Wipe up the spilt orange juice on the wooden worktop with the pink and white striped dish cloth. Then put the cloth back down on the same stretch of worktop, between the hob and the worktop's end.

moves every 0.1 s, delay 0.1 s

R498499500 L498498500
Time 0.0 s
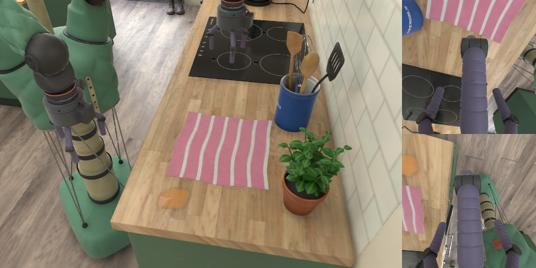C544 R426636383500600500418500443102e361530422 L522625471500600500418500443102e465523524

L497507489
R497499500 L495520471
R494498498 L493532455
R492499496 L492538446
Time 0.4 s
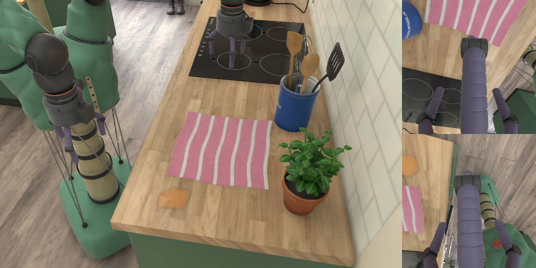C544 R426636384500600500418500443102e361530422 L522629466500600500418500443102e466524521

R489499495 L492540444
R487499495 L491541446
R485498495 L492544449
R485498495 L492546452
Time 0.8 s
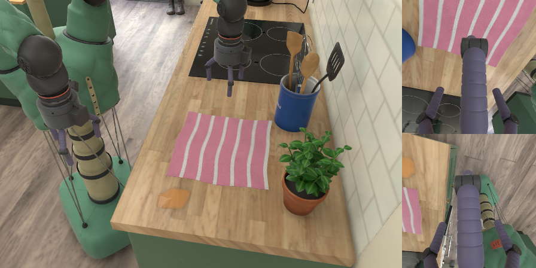C544 R423637382500600500418500443102e359530421 L519643448499600501418500443102e472533508

R485498494 L493548456
R486498495 L494550460499500499500
R489499496 L494552464
R492499497 L494553467
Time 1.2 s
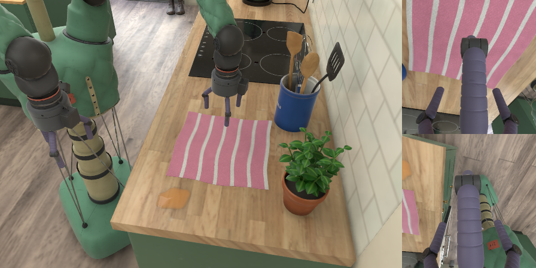C544 R419636380500600500418500443102e356529421 L517659434499600501418500443102e476546495

R495498499 L495542474
L497526484
R497498500
hold
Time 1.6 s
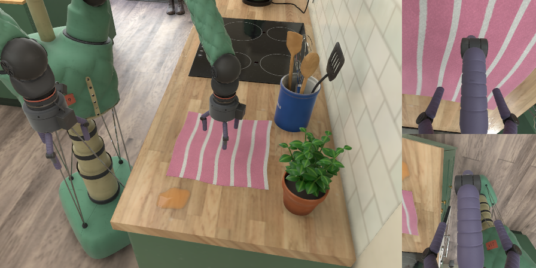C544 R417637379500600500418500443102e355529421 L516672426500600501418500443102e478558485

hold
hold
hold
hold
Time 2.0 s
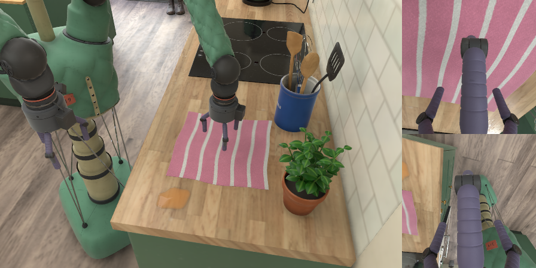C544 R417636379500600500418500443102e355529421 L516673426500600500418500443102e478558485

R499498501 L499497502
R498497502 L498496502
hold
hold
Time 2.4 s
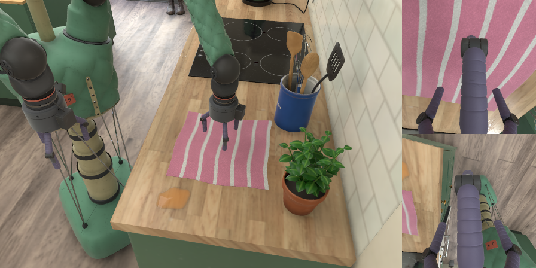C544 R417636379500600500418500443102e355528421 L516672426500600500418500443102e478558485

hold
L499500500
L500511500
L500523500
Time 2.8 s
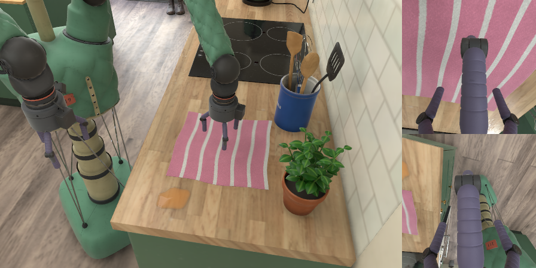C544 R417636379500600500418500443102e355528421 L516672426500600500418500443102e478558485

L500529501
L500528500
L500521500
L499516501
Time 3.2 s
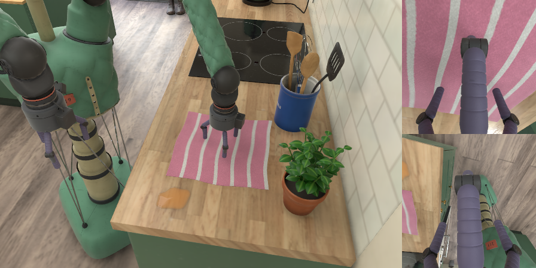C544 R417636379500600500418500443102e355528421 L516682426500600500418500443102e480564483

L499509501
hold
hold
L498502501
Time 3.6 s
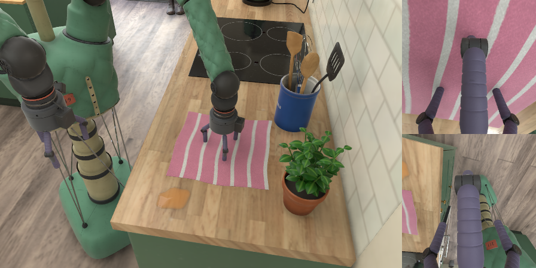C544 R417636380500600500418500443102e355528421 L517684426500600500418500443102e480566483

hold
hold
L497502502500500500490
L497501502500500500490
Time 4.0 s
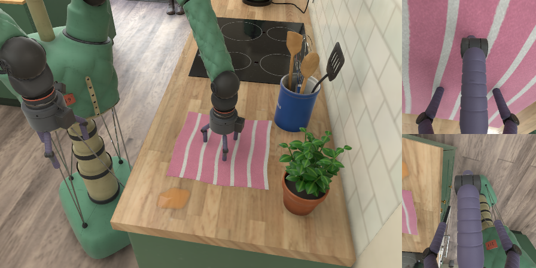C544 R417636379500600500418500443102e355528421 L517684426500600500418500443102e480567482

L496500503500500500490
L496498503
L496496503
L496497503500500500490
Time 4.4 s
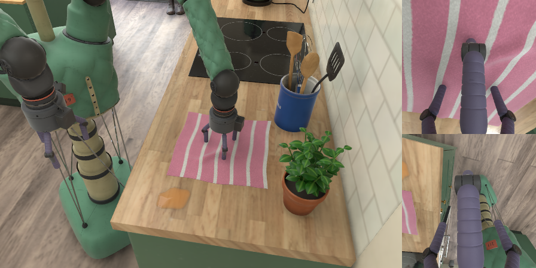C544 R417636379500600500418500443102e355528421 L516683426500600500418500443093e480566483

L496496503500500500490
L496497503500500500490
L496497503500500500490
L496498503500500500490
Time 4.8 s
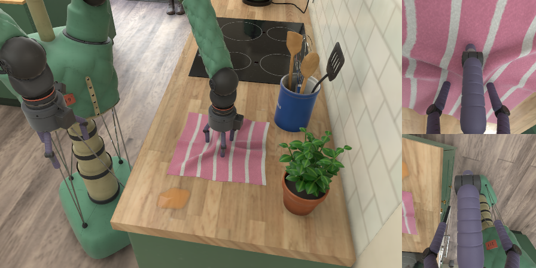C544 R417636379500600500418500443102e355528421 L516682427500600500418500443075e480564484

L496499503500500500490
L497500503500500500490
L497501502500500500490
L497502502500500500490
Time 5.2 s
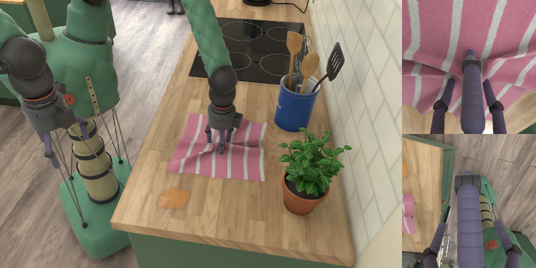C544 R417636379500600500418500443102e355528421 L515681427500600500418500443056e480563484

L496502503500500500490
L496503503500500500490
L496503503500500500490
L497504502500500500490
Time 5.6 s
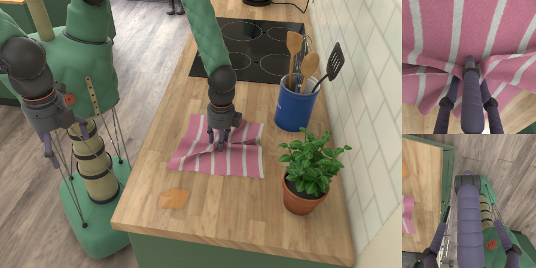C544 R417636379500600500418500443102e355528421 L515681427500600500418500443037e480563484

L498504502500500500490
L498504502500500500490
L498504502500500500490
L498503502500500500490
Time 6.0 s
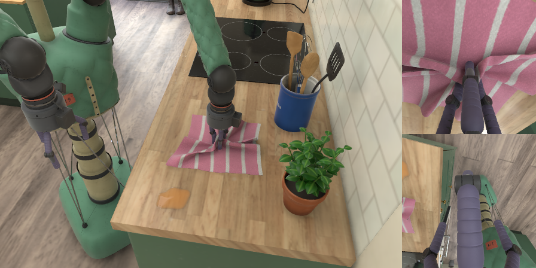C544 R417636379500600500418500443102e355528421 L514681428500600500418500443018e480562484

L498503501500500500492
L498503501500500500495
L497501502
L497490502
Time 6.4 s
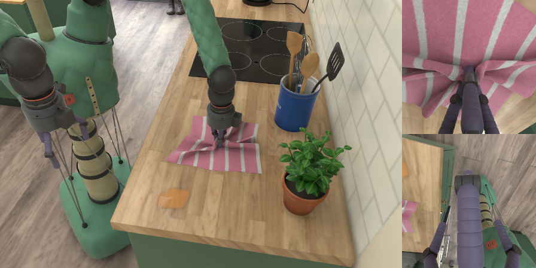C544 R417636379500600500418500443102e355528421 L515681427501600499418500443006e480562484

L497476501500501500500
L496462497499501499500
L493454492498500499490
L487451484497500499500
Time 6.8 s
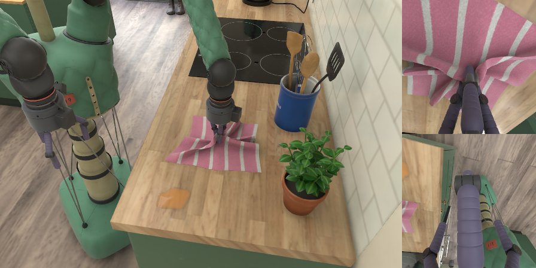C544 R417636379500600500418500443102e355528421 L514674427501600499418500443005e478558486

L483452477497500499500
R499499500 L479455468496500498500
L475461463496500498500
L471470457496500498500
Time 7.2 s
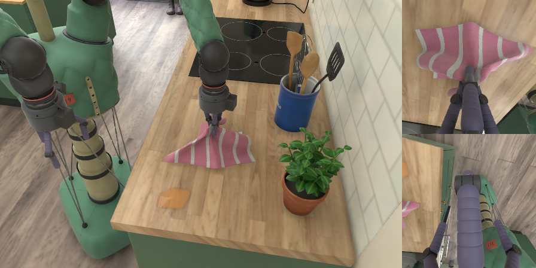C544 R417636379500600500418500443102e355528421 L509659419503600495418499443005e473549486

L468480453496500499500
L466491450497500499500
L465500447496500499500
L464506446496500498500
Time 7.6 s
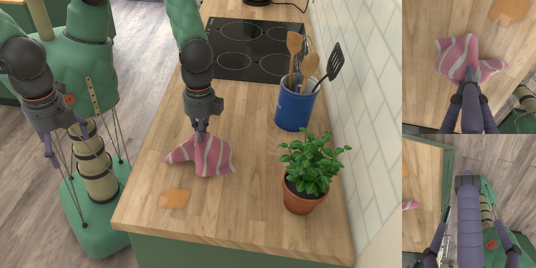C544 R417636379500600500418500443102e355528421 L498654404504600492418499443005e467547480

L464508448496500498500
L473506462
L484502479
hold
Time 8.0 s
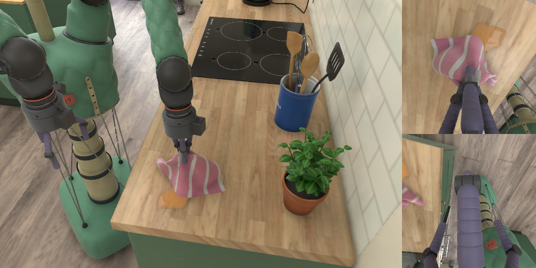C544 R417636379500600500418500443102e355528421 L488656389506599489418498443005e461552469

hold
hold
hold
hold
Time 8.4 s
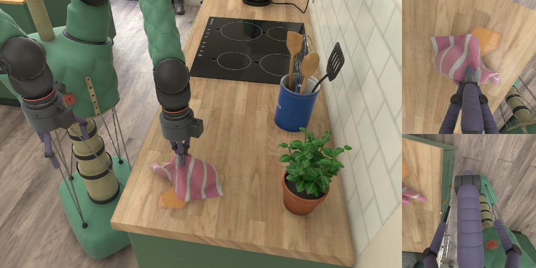C544 R417636379500600500418500443102e355528421 L487656387506599488418498443005e460553468

hold
L499513501
L499528501
L499541501
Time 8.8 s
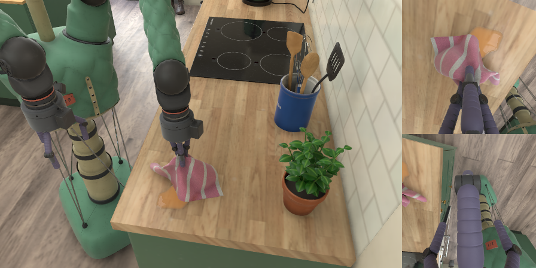C544 R417636379500600500418500443102e355528421 L487658387506599488418498443004e460553468

L500544501
L500542501
L500539502
L499532501
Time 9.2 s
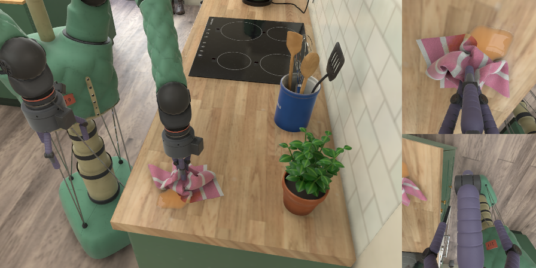C544 R417636379500600500418500443102e355528421 L487673387506599488418498443004e462562465

L498524500
L495514496
L489507491
L476504483
